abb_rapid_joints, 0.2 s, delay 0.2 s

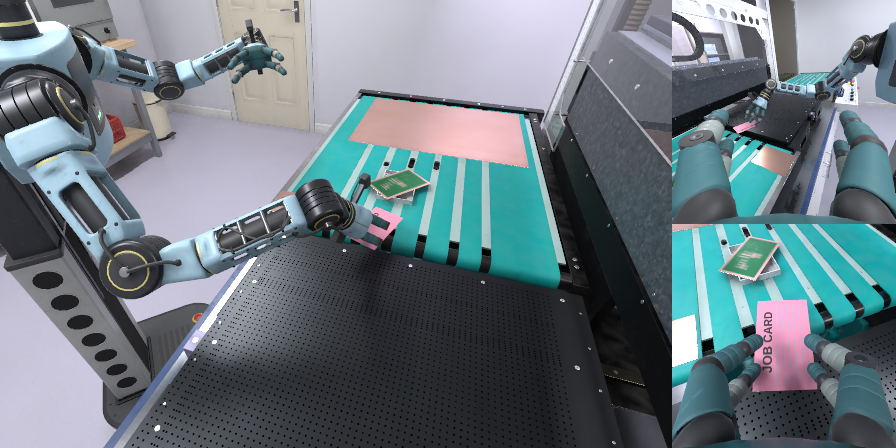R joints 13 40 10 88 63 -68 55, 582 -415 77, 66 30 -68, 41 -91 0, 42, tips 19 -29 131, 19 29 131, -19 35 132, -19 -35 132. L joints 52 26 -28 73 127 -90 16, 509 63 298, -27 -96 -7, -95 28 -11, 112, tips 19 66 131, 19 -66 131, -19 -66 131, -19 66 131. Torso joints 766. Camera 247 -911 574, 35 69 -64, 89 -45 1
T_ROB_R: MoveAbsJ [12.9,39.9,10.1,88.0,63.2,-68.3,55.1], vmax, fine, tool0;
T_ROB_R: g_MoveTo 41.8;
T_ROB_R: Set_thumb [18.6,-29.1,130.8];
T_ROB_R: Set_index [18.6,28.9,131.3];
T_ROB_R: Set_middle [-18.6,34.9,131.9];
T_ROB_R: Set_ring [-18.6,-34.6,131.8];
T_ROB_L: MoveAbsJ [52.1,26.1,-28.4,72.9,127.1,-90.0,15.5], vmax, fine, tool0;
T_ROB_L: g_MoveTo 111.7;
T_ROB_L: Set_thumb [18.6,66.1,131.0];
T_ROB_L: Set_index [18.6,-66.2,131.0];
T_ROB_L: Set_middle [-18.6,-66.2,131.0];
T_ROB_L: Set_ring [-18.6,66.2,131.0];
Set_torso [766.1];

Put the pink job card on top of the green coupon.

T_ROB_R: MoveAbsJ [31.5,29.9,-6.9,79.3,45.4,-65.4,70.6], vmax, fine, tool0;
T_ROB_R: g_MoveTo 42.4;
T_ROB_R: Set_thumb [18.6,-29.3,130.8];
T_ROB_R: Set_index [18.6,29.7,130.6];
T_ROB_R: Set_middle [-18.6,5.4,123.4];
T_ROB_R: Set_ring [-18.6,-4.1,122.8];
T_ROB_L: MoveAbsJ [52.0,26.2,-28.3,73.0,127.1,-90.0,15.5], vmax, fine, tool0;
